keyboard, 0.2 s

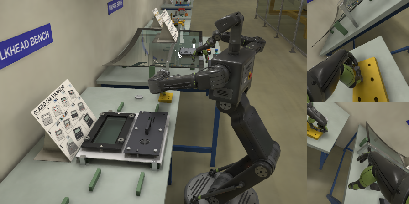R 342 649 2057, 0 100 0, -93 0 37, 81, tips 15 -1 125, 24 94 126, 7 95 125, -10 40 66, -21 40 59. L 61 829 1855, 0 100 3, 13 3 -99, 5, tips 18 -32 106, 18 -61 107, 7 -44 71, -10 -40 63, -21 -39 57. Base. Camera 846, -1 43 90, 100 1 0

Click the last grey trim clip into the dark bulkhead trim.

R> x1 L> x5 thumb 0 -1 0 index 0 1 1 middle 0 0 -2 ring 0 0 -2 little 0 0 -2
